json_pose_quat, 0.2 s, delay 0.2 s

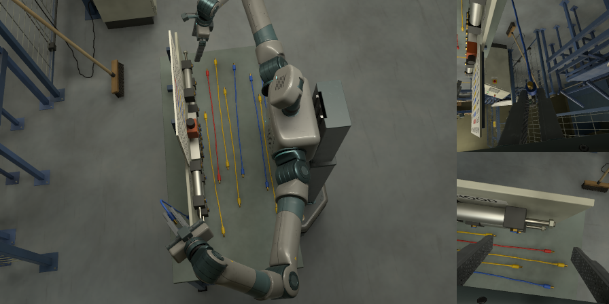R 400 -415 1208, 29 0 -96, 0 -100 0, 128. L 515 405 1466, 46 -73 -51, 85 53 0, 14. Base. Camera 318 730 2715, 0 -38 -93, -99 10 -4
{"right": {"position": [0.400, -0.415, 1.208], "rotation": [0.001, -0.989, -0.002, -0.146], "gripper": 0.128}, "left": {"position": [0.515, 0.405, 1.466], "rotation": [0.434, 0.421, 0.761, -0.237], "gripper": 0.014}, "base": [0.000, 0.000, 0.000]}

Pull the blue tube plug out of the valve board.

{"right": {"position": [0.400, -0.416, 1.208]}, "left": {"position": [0.502, 0.465, 1.484], "rotation": [0.473, 0.302, 0.809, -0.173], "gripper": 0.000}}
